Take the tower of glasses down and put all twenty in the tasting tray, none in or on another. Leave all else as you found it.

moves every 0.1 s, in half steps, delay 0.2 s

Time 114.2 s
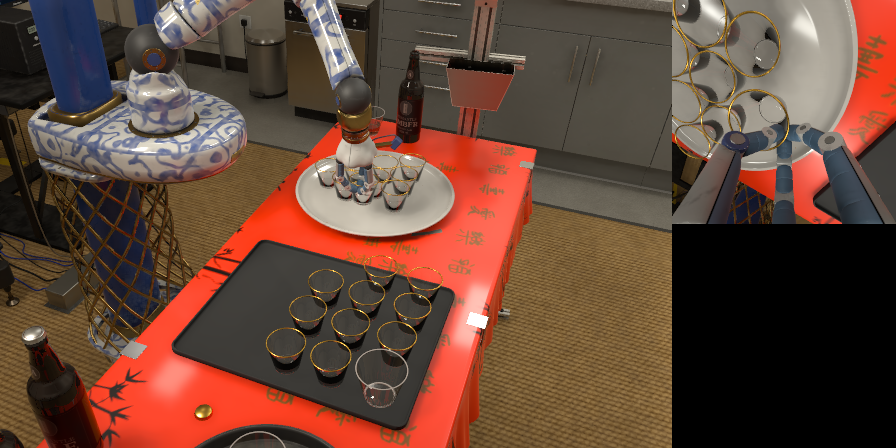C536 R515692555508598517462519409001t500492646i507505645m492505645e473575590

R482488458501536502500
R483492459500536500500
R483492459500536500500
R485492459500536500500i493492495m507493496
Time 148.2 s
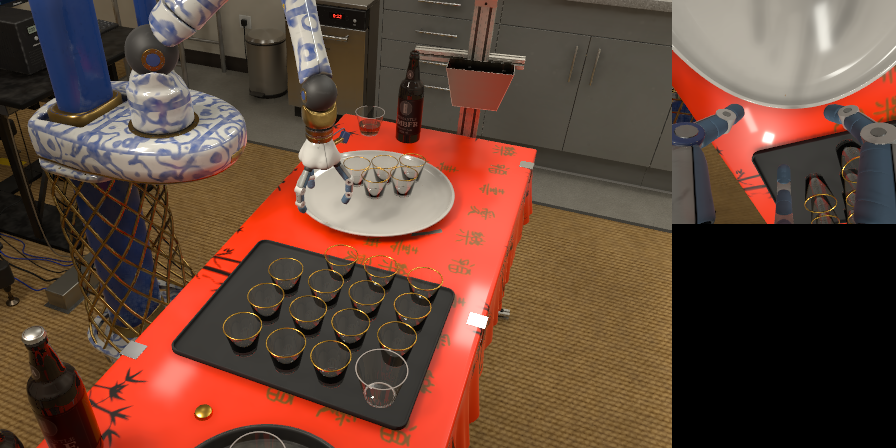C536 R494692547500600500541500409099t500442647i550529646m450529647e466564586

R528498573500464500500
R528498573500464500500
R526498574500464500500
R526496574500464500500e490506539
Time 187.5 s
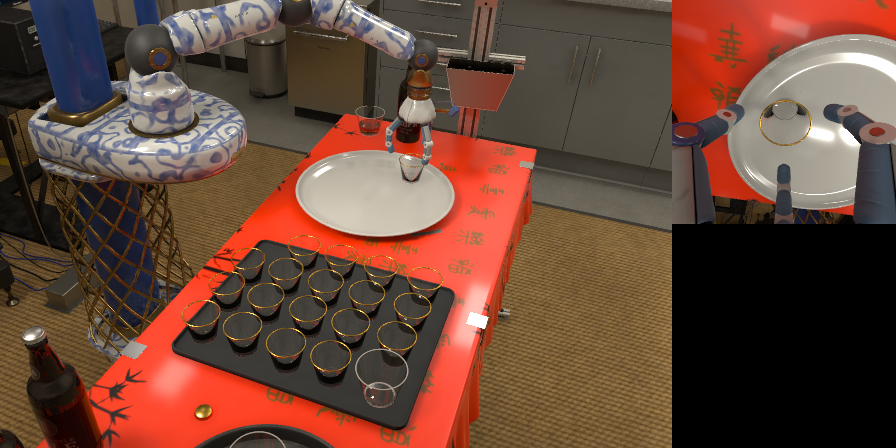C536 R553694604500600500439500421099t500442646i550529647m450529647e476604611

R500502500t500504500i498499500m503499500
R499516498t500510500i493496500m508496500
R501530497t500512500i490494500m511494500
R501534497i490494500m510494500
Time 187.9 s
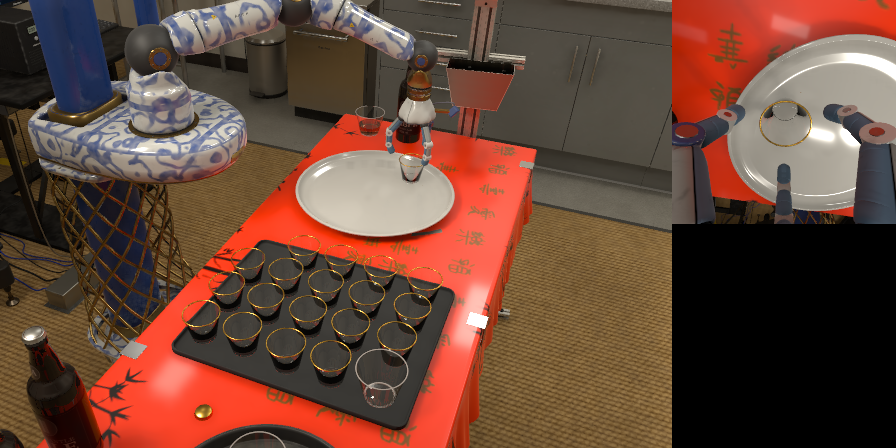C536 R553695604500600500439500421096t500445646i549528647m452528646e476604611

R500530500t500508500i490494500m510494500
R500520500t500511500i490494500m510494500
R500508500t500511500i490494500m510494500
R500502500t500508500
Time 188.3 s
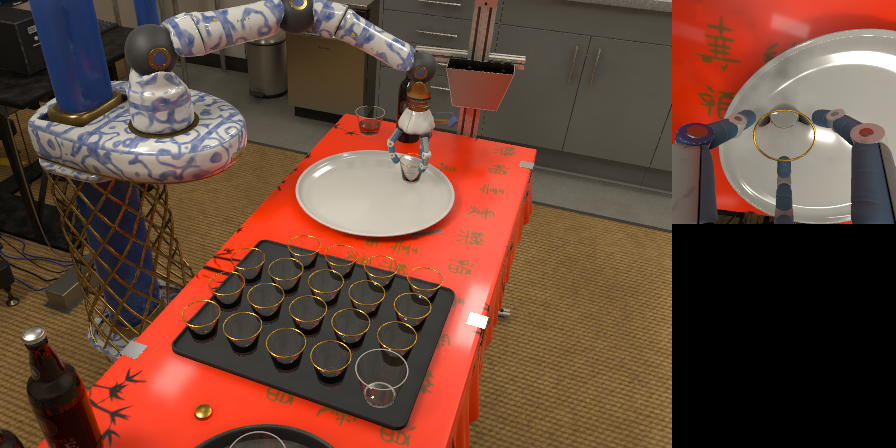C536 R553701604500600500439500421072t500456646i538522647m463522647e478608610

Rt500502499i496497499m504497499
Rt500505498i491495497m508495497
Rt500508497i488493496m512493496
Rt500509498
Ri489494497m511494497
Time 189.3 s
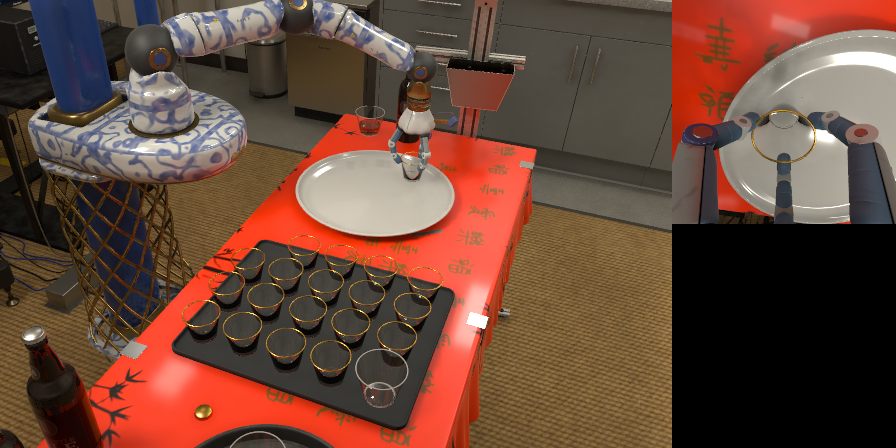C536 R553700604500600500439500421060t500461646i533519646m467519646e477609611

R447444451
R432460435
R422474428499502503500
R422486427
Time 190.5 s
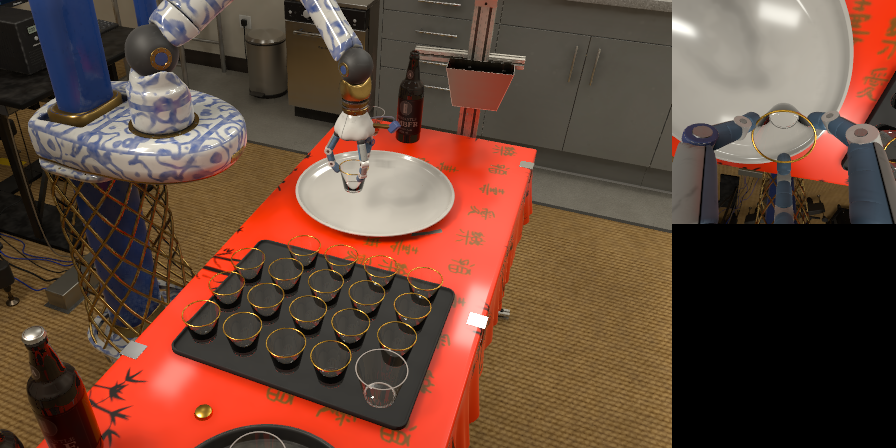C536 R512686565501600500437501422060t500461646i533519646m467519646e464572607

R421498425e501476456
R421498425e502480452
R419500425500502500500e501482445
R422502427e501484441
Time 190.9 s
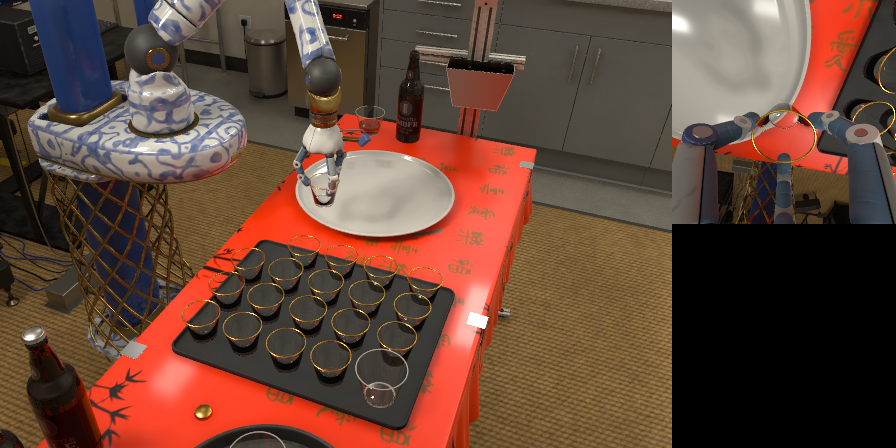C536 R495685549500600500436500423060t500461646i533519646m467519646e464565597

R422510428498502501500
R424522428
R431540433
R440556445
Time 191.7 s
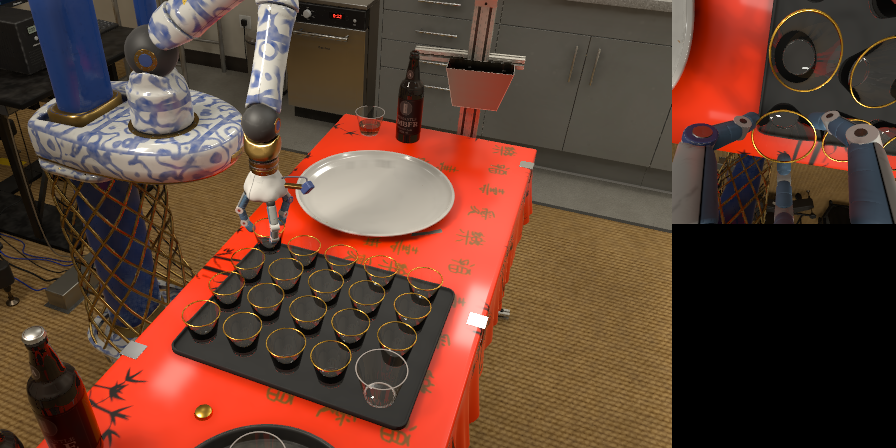C536 R465699520500600500435500424060t500461646i533519646m467519646e469567566

R500512500e504508494
Re501502497
R500500500500502500500
hold
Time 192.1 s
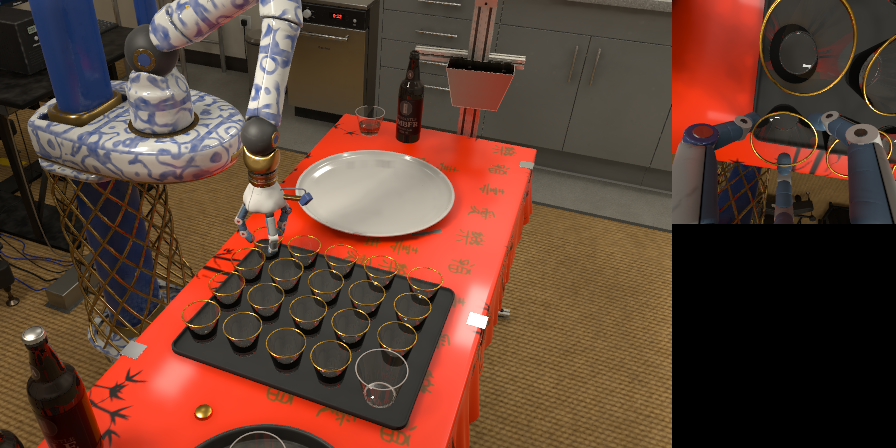C536 R465704520500600500435500424058t500462646i532519646m468518646e472572562

Ri491493498m509493498
Rt500506499i493495499m507495499
Rt500502500i498498500m502498500
R503498501t500499500i500501500m500501500
Rt500499500i501501500m499501500
Rt500498500i501501500m499501500
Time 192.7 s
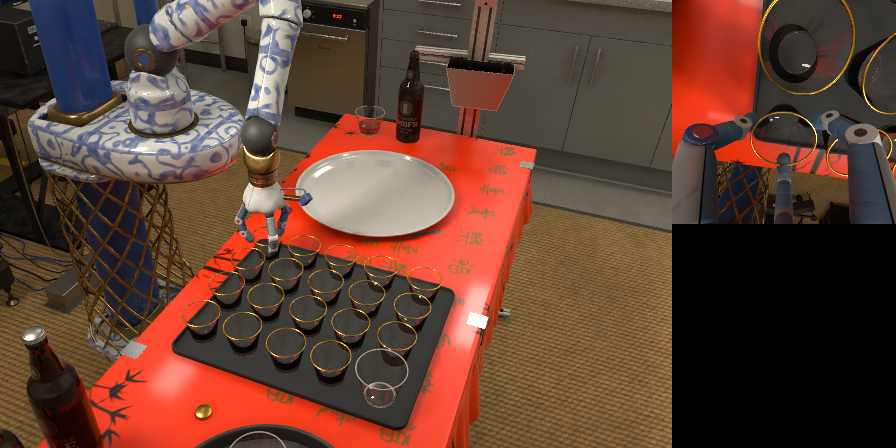C536 R464704520500600500435500424060t500461646i533519647m468519646e472572562

Rt500498500i502501500m498501500
Rt500495500i505503500m494503500
Rt500489500i509505500m490506500
R500498500t500486500i512507500m487507500
R500486500
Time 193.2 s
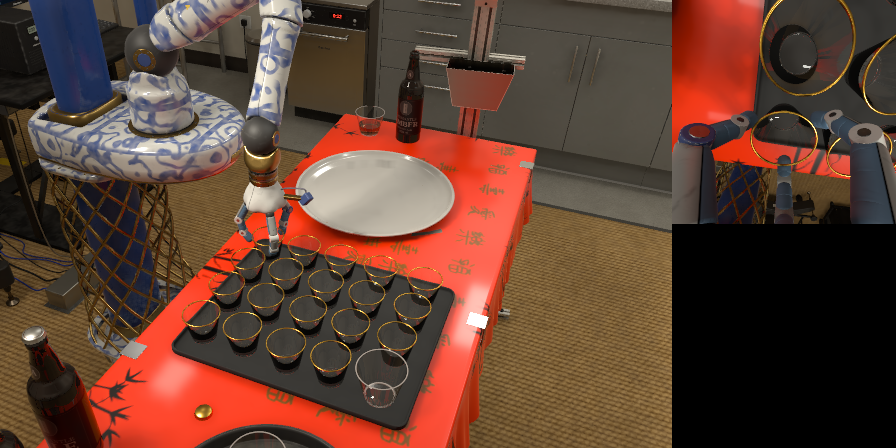C536 R465704520500600500435500424070t500457646i537522647m463522646e472572563

R500470500
R498444501500498500500
R498424501500496500500
R498424501501484502500
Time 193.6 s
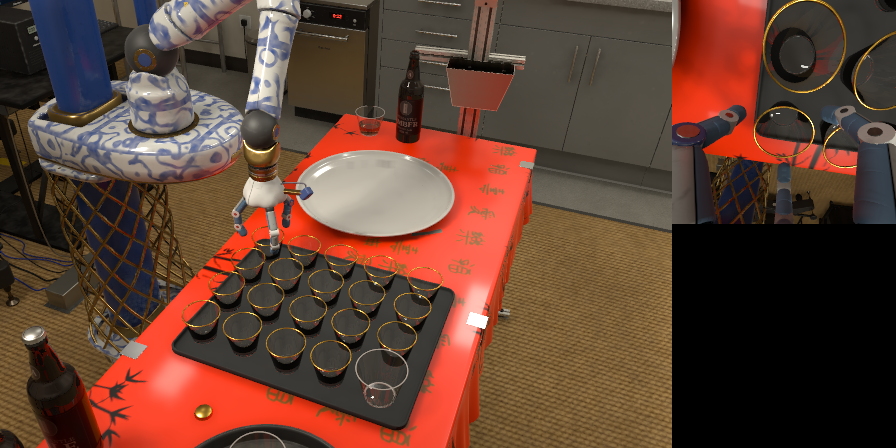C536 R465699520500600500435500424094t500444646i547527647m453527646e471570564

R501434502501472502500
R501448502501468502500
R501456502501466502500
R501460502500466500500e475478517
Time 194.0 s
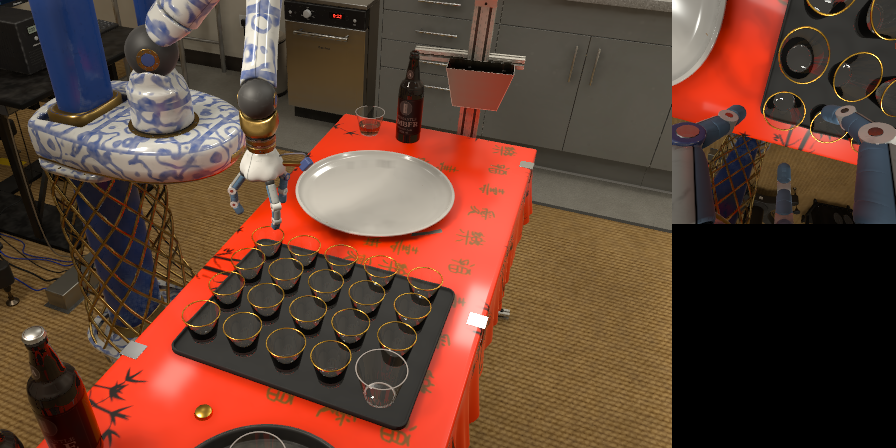C536 R465683520500600500447500415095t500444646i548528647m452528646e462558571

R501460502500466500500e474478515
R501462502501464502500
R501462502501464502500
R501460502500466500500
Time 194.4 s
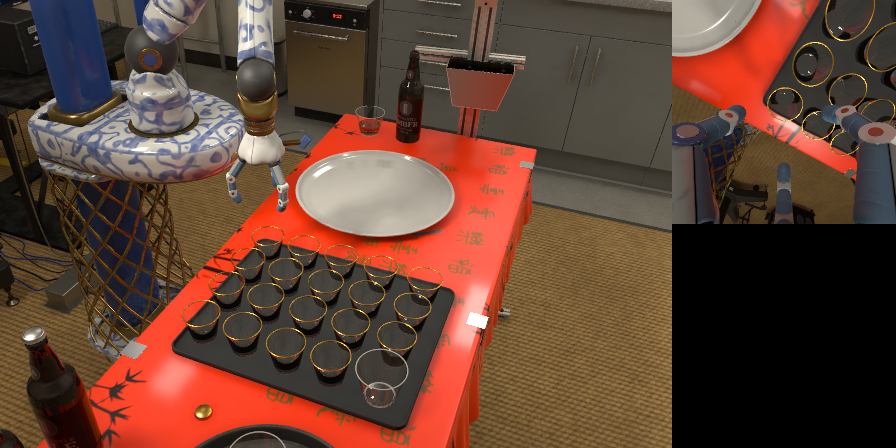C536 R465674521500600500471500404095t500444646i548528647m452528646e455552574

R502460504500466500500
R502460504501466502500
R502460504501466502500
R502462506500466500500
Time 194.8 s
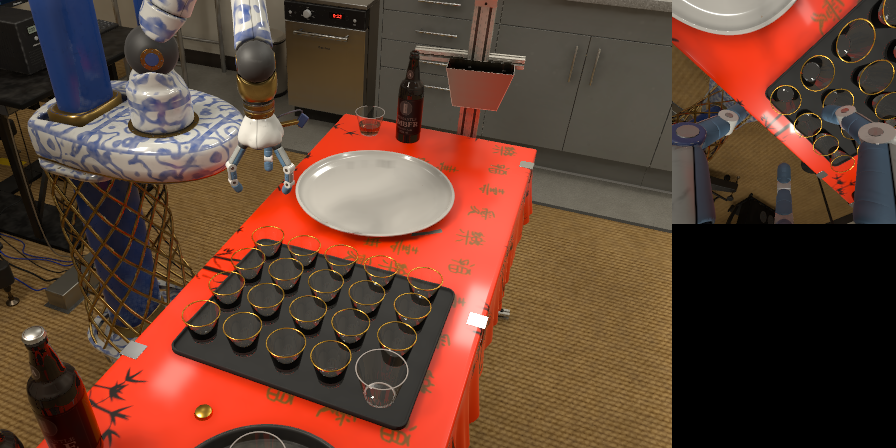C536 R465666521500600500497500400095t500444646i548528647m452528646e447547576

R502462506500466500500
R502460506501466502500
R503460507501466502500
R504462509500466500500
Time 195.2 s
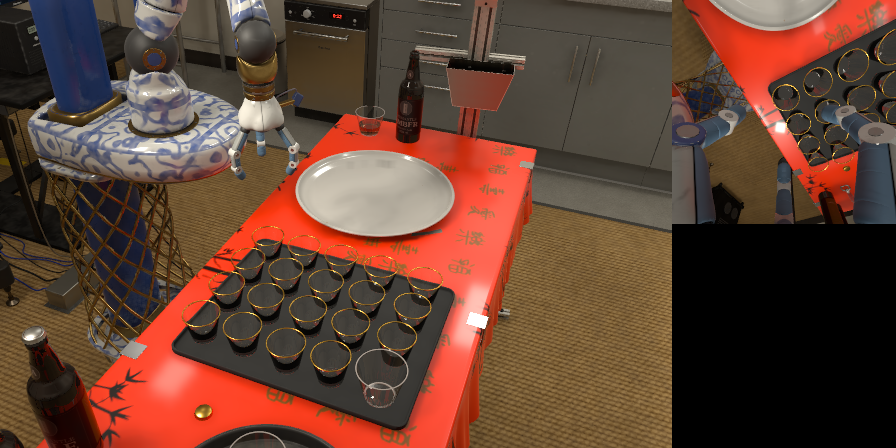C536 R466657522500600500524500403095t500444646i548528647m452528646e438542577

R505464511500466500500
R505462511500466500500
R505462513501466502500e453488491
R506464515501466502500e453490487
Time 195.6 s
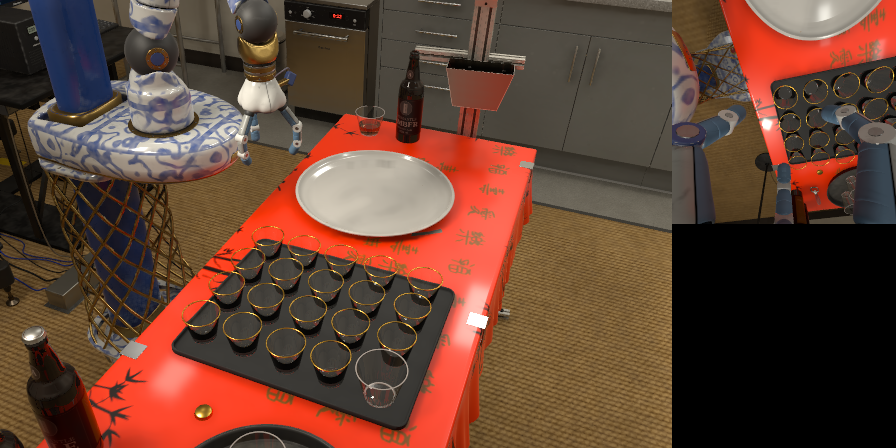C536 R467648524500600500548499412095t500444646i548528647m452528646e427538576

R508466520500466500500e445490477
R510466528500470500500
R512470534501474502500
R512480528501484502500
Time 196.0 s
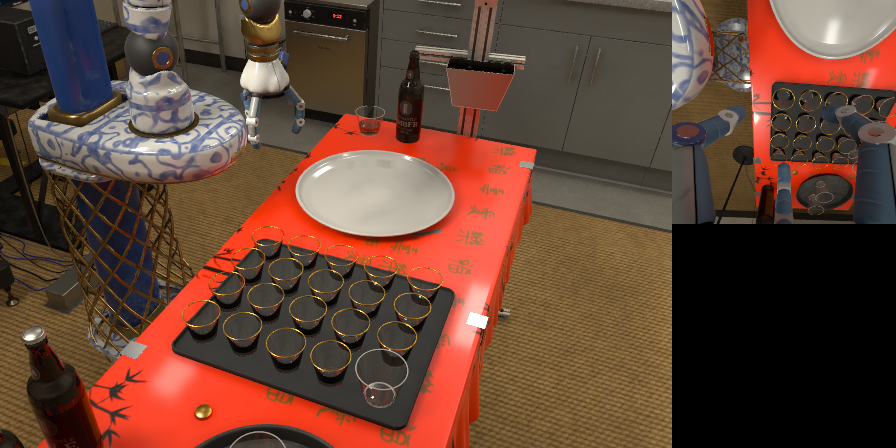C536 R468640528500600499569499428095t500444646i548528647m452528646e415535572

R509492522
R504498514502498499500
hold
hold
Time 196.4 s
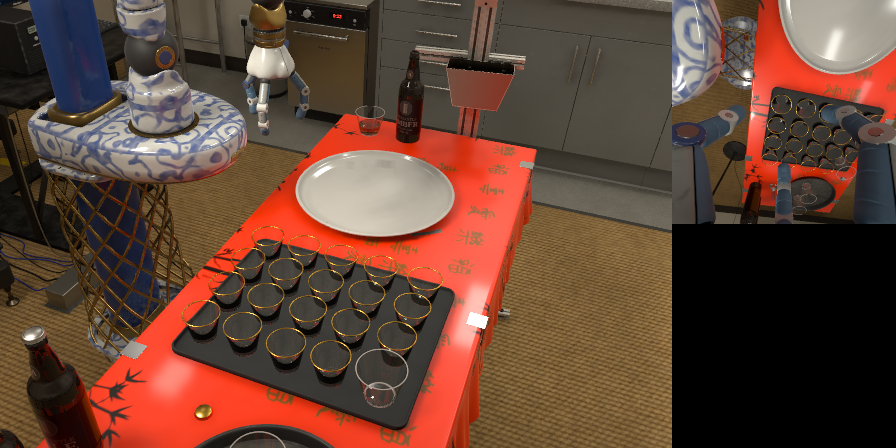C536 R470637534500600499576500435095t500444646i548528647m452528646e406534565

hold
hold
hold
hold
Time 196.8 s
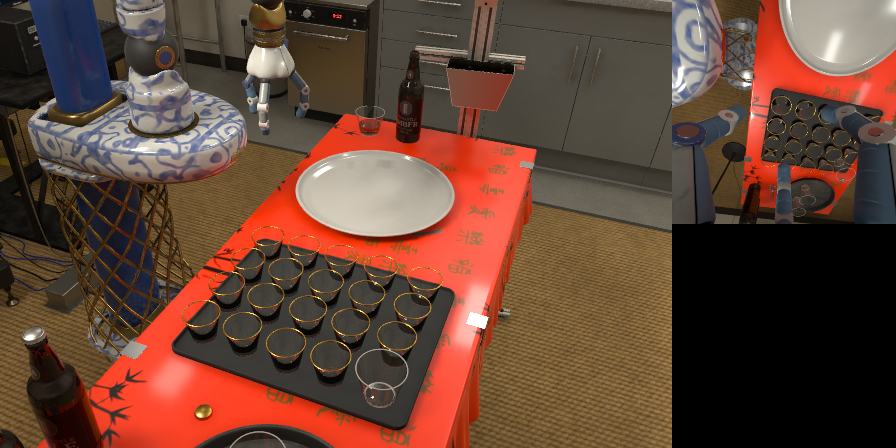C536 R470637534500600500576500435095t500444646i548528647m452528646e406534565

hold
hold
hold
hold
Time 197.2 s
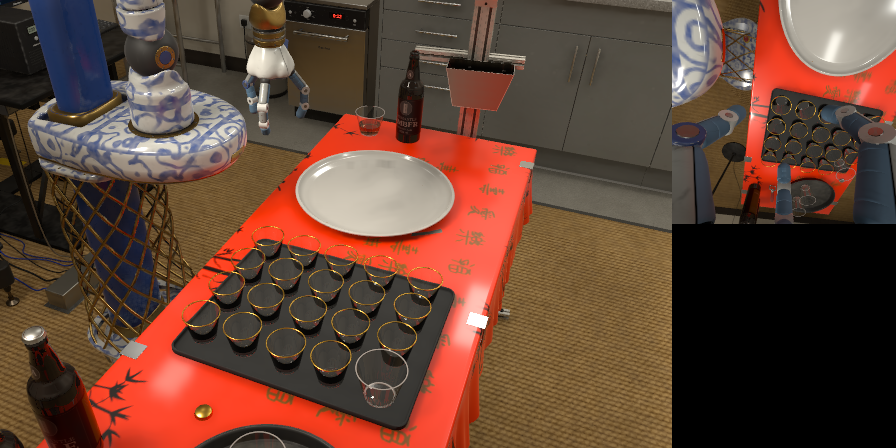C536 R470637534500600500576500435095t500444646i548528647m452528646e406534565

done
